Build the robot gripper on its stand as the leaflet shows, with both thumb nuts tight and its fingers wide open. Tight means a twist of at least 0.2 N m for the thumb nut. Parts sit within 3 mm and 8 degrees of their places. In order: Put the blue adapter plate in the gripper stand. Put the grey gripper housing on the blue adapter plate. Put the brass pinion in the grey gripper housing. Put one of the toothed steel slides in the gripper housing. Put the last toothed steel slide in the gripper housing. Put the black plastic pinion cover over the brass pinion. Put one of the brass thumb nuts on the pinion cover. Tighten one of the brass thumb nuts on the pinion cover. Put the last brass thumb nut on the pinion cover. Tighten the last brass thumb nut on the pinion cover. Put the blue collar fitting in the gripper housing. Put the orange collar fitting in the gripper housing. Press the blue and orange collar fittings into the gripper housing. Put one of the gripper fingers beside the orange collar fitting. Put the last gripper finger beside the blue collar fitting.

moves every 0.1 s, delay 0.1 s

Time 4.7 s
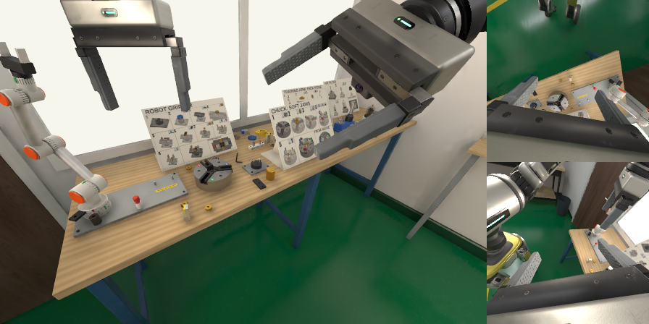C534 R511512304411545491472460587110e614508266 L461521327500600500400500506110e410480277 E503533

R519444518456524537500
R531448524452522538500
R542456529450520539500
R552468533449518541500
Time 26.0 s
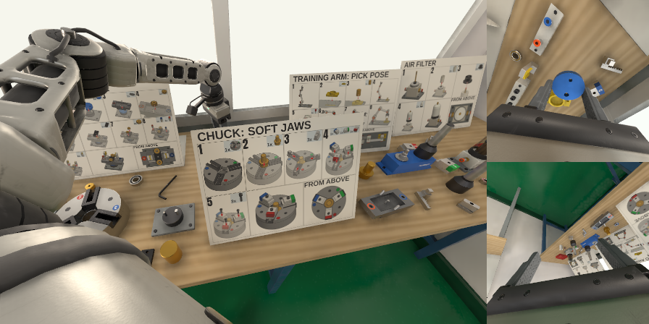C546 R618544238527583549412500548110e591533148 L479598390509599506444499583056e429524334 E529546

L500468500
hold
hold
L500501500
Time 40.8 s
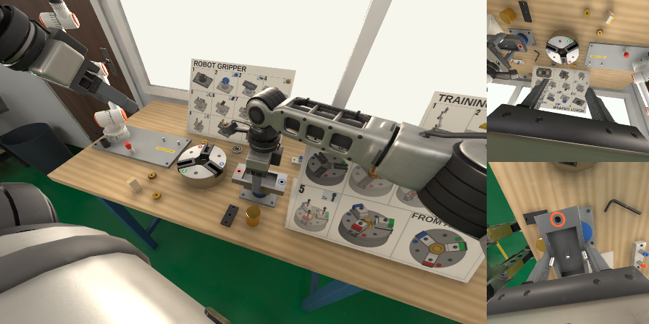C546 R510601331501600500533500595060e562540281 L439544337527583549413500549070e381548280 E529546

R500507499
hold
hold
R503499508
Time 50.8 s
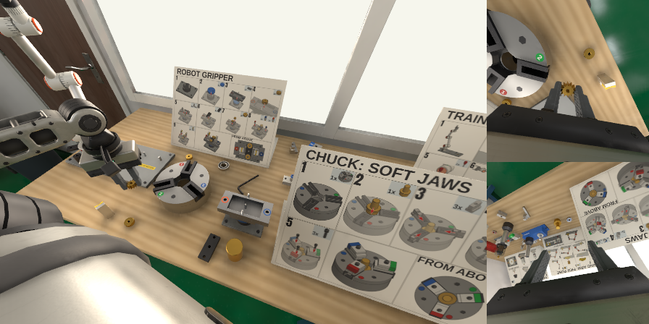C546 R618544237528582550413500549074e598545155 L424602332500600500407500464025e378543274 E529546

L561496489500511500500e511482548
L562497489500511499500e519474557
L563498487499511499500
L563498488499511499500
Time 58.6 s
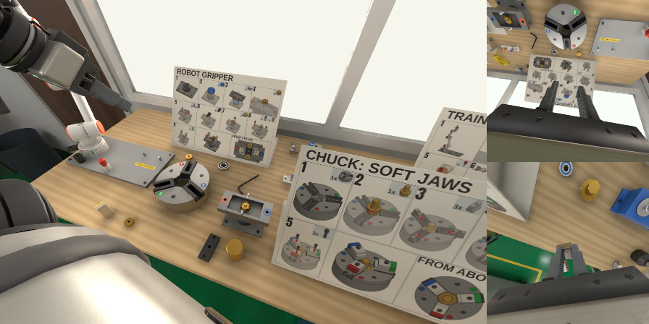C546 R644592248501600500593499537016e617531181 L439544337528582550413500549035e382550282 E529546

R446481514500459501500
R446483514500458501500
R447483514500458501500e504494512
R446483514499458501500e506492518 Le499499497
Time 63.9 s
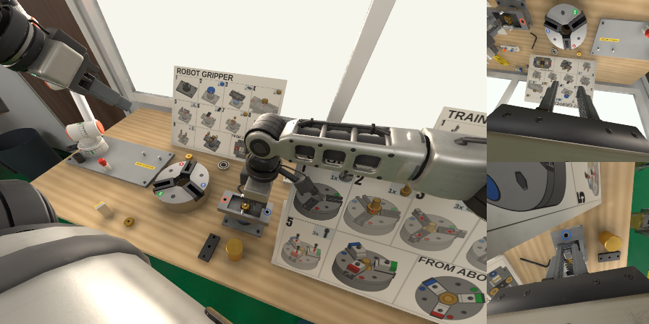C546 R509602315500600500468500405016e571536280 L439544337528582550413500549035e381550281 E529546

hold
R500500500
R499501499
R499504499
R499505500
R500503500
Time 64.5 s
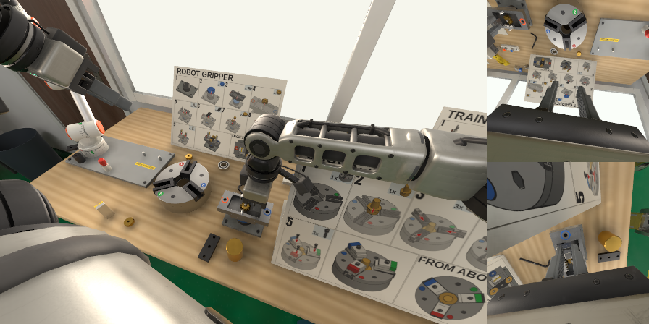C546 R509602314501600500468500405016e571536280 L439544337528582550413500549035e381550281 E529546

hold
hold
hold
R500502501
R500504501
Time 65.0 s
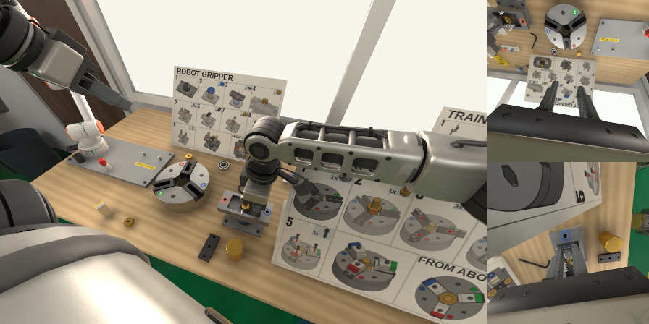C546 R509603314500600500468500405016e571536280 L439544337528582550413500549035e381550281 E529546

R501506500
R502506500
hold
hold
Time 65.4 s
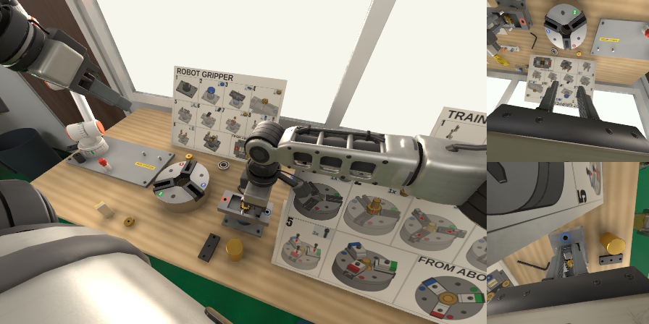C546 R509606315500600500468500405016e571538279 L439544337528582550413500549035e381550281 E529546

R501500500500500500510 L500480500e499483509
L500464500
R500500500 L501475500
R499499500 L500492500
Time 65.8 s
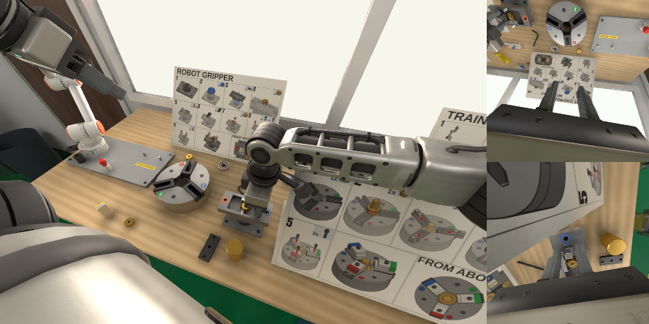C546 R509606315500600500467500405026e571538279 L439536337528582550413500549035e381544285 E529546

R499496500
R500490500 L500500500
R503469499500501500500
R506447497500502501500e511470498 Le500500500
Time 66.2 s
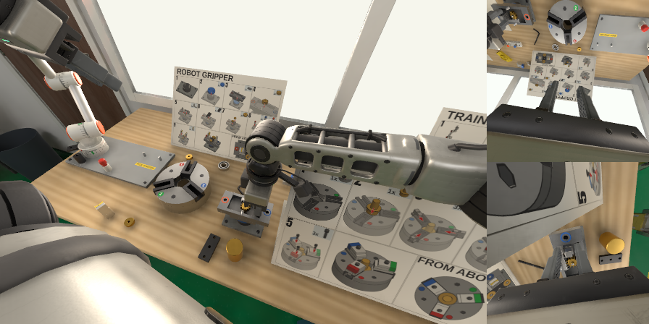C546 R509604315500600500468500405026e571537279 L439534337528582550413500549035e382543287 E529546

R509438496500504501500e514465495 L500500500
R512439494501505501500e516468492
R517441492501507502500e521471488
R524445490501510503500e526475484
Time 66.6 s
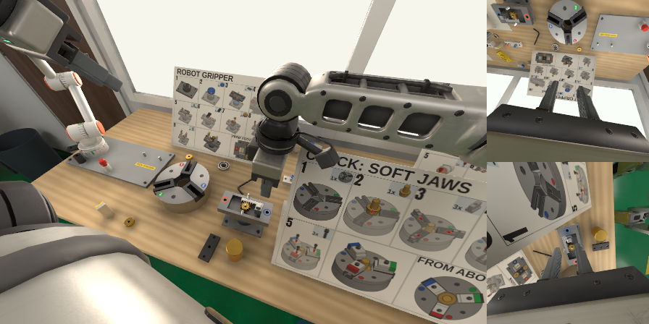C546 R513579313499600501462501407026e577523277 L439534337528582550413500549035e382543287 E529546

R538462484502516504500e541484474
R550479479504520506500e553494463
R556488477505522506500e556501454
R557492476505523505500e551503448
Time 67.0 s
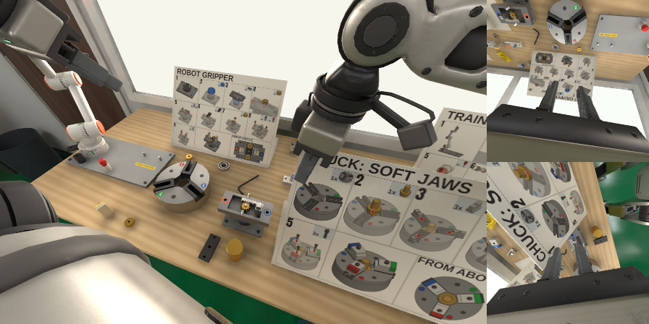C546 R529561306493599507443502418026e594516265 L439534337528582550413500549035e382543287 E529546

R557492476505524505500e546505442
R557492476505524506500e540506436
R557493475506523505500
R556492472506523504500
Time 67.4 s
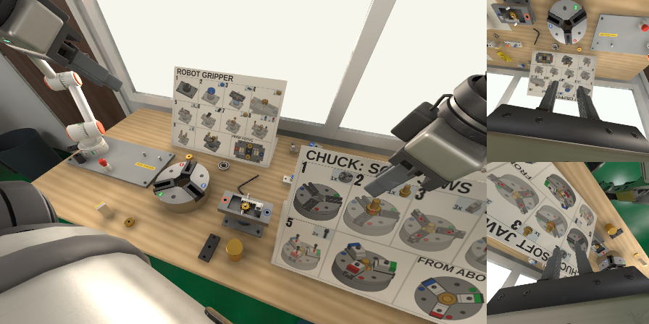C546 R554557295489597519417502444026e615518240 L439534337528582550413500549035e381543287 E529546

R553491467506523503500
R550492462507523502500
R546492458508523500500
R544491456508524499500
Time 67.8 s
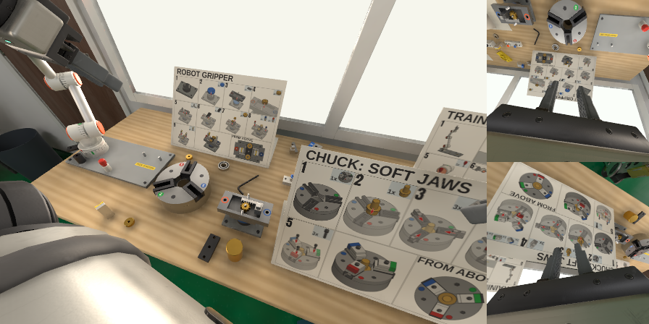C546 R577553281493594533403502476026e622522207 L439534337528582549413500549035e381543287 E529546

R544491455507524499500
R544491454507523500500
R545491453508523500500e463518433
R545491453508523499500e460523444
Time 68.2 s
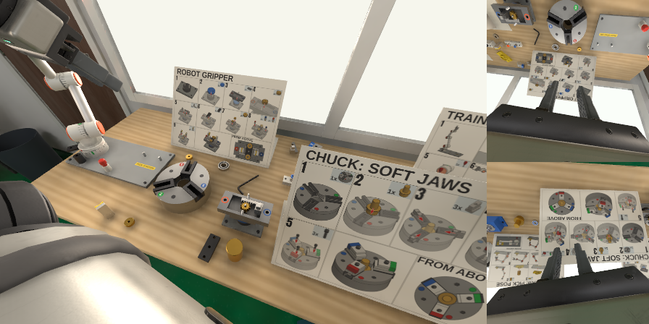C546 R597549260508589545401503512026e613528173 L439534337528582549413500549035e381543287 E529546

R544491453508523499500
R541492457507521499500
R526495473504513499500
R509498491501505500500
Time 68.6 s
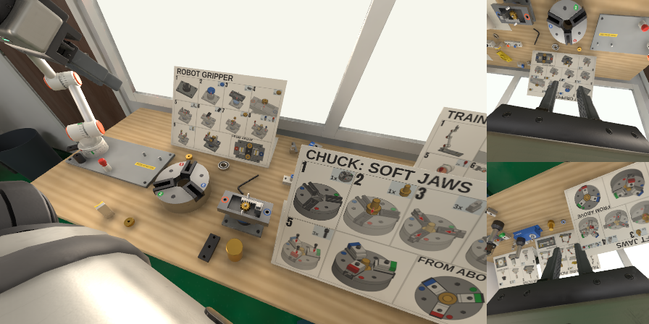C546 R616545240525583550411500545026e595537152 L439534337528582550413500549035e381543287 E529546

hold
hold
B499500499
B499500492
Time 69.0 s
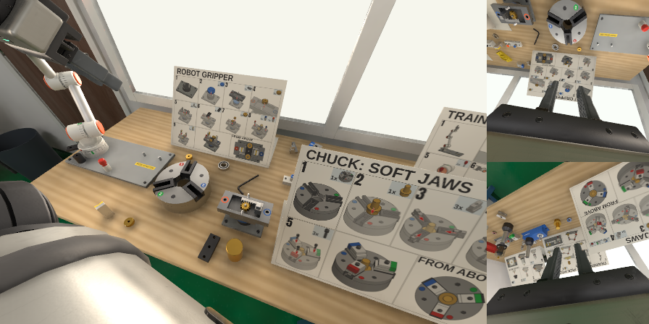C546 R618544237528582550413500549026e593538150 L439534337528582550413500549035e381543287 E529546

B500500480
B501500466
L501500501 B500500453
R500500499 B500500443
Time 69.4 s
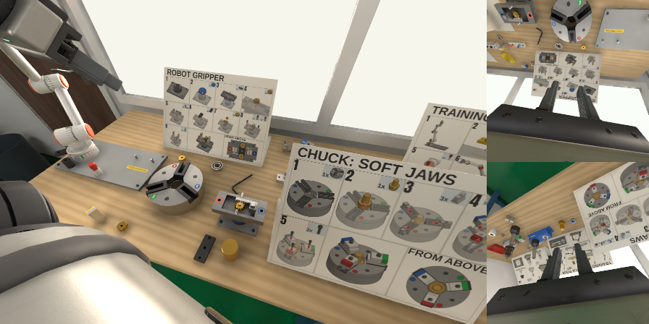C546 R618544237528582550413500549026e594538150 L439534337528582550413500549035e382543287 E529546

L501500500 B500500435
L501500500 B500500431
B500500429
B500500431
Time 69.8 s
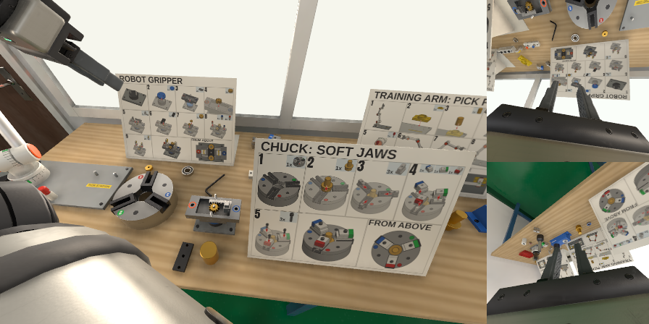C546 R618544237528582550413500549026e593538150 L439534338528582549413500549035e382542287 E529546

B500500435
B500500443
B500500453
B500500465
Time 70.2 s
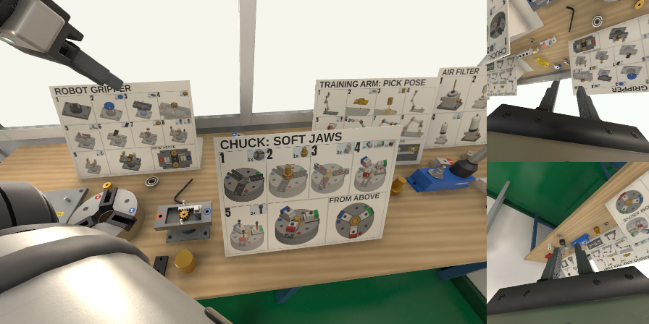C546 R618544237528582550413500549026e593538150 L439534338528582549413500549035e381542287 E529546

B500500478
R500500501 L499500500
L498500499
R500500501
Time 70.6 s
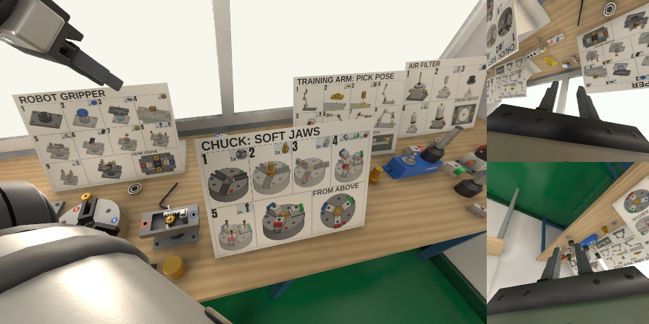C546 R618544237528582550413500549026e593538150 L439534338528582550413500549035e381542287 E529546

L500500500
hold
hold
hold
L503515514497484500500
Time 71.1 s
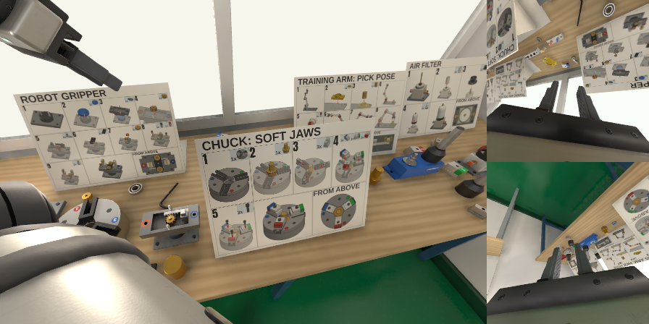C546 R618544238528582550413500549026e594538150 L439534337528582550413500549035e381543287 E529546

L505531527495468500500
L507537531494462500500
L507536530494462500500
L506536529495462500500
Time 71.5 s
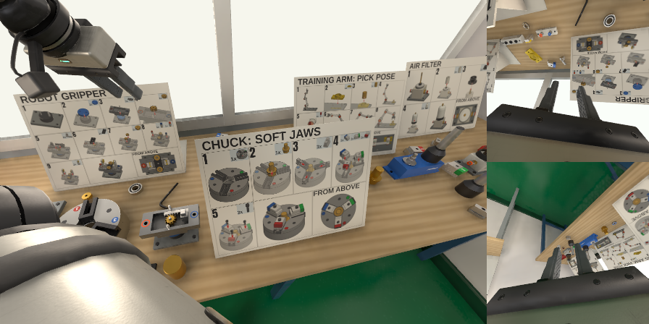C546 R618544238528582550413500549026e594538150 L441545347508586551401502512035e382537291 E529546

L507536528495462499500
L508536528495462498500
L508536528495461498500
L508536527496461497500e530485534
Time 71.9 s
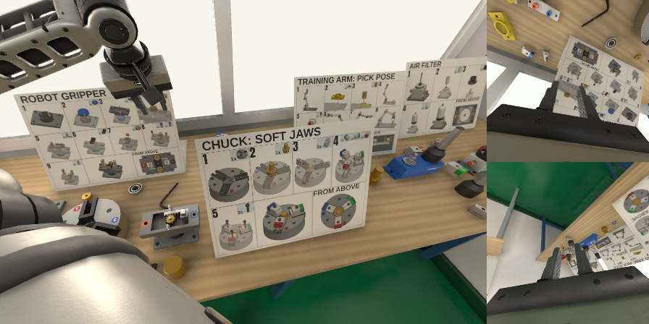C546 R618544238528582550413500549026e594538150 L444561359482590540410502456035e391527307 E529546

L509536527497462496500e531489531
L510535527497462495500
L511537527496462495500
L512536527498462495500
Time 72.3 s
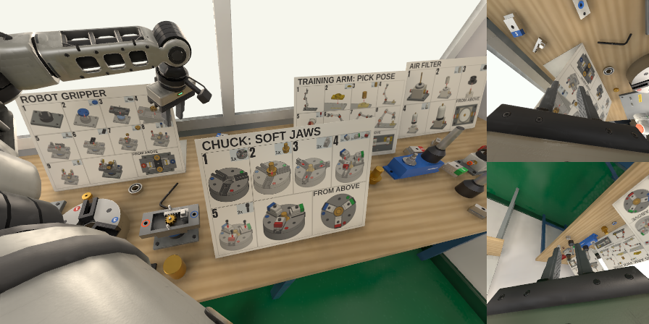C546 R618544238528582550413500549026e594538150 L448576371469593519450501413035e405523321 E529546

L512537527499462494500
L513538528500462494500
L513540528501463494500
L513538526502466494500e538518514
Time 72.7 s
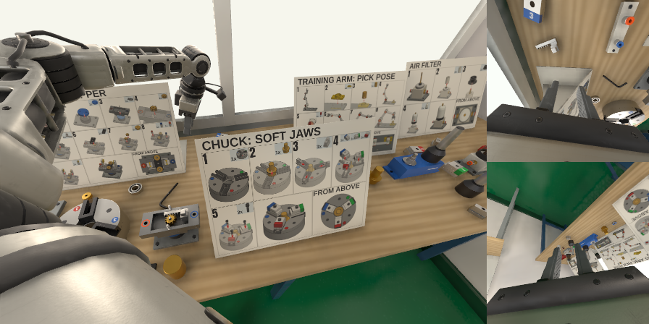C546 R618544238528582550413500549026e594538150 L453593383472596498506500400035e422528331 E529546

L511534524502469495500
L509525519502476497500
L505513510502488498500
hold
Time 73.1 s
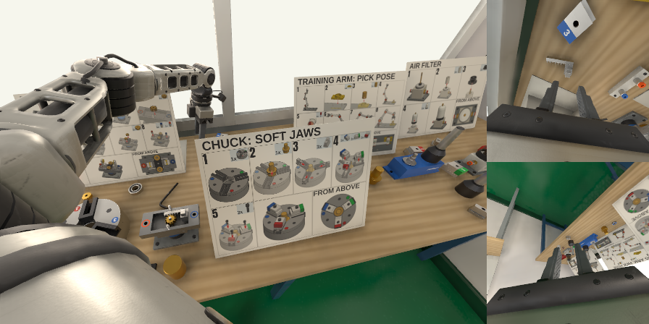C546 R618544238528582550413500549026e594538150 L458608393481598489550499413035e439536336 E529546

hold
hold
L500508500
L499515499
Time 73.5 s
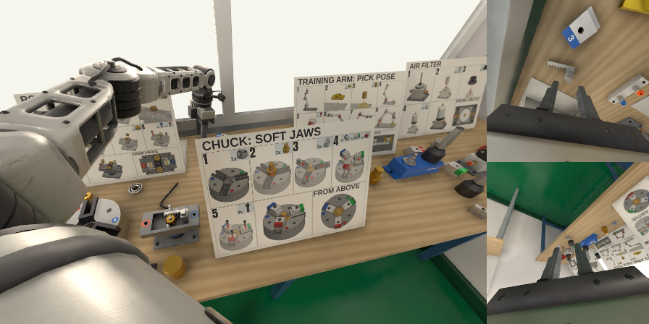C546 R618544238528582550413500549026e594538150 L459608394483598490552500415035e439537336 E529546

L500518499
L500518500
L500517500
L500516500
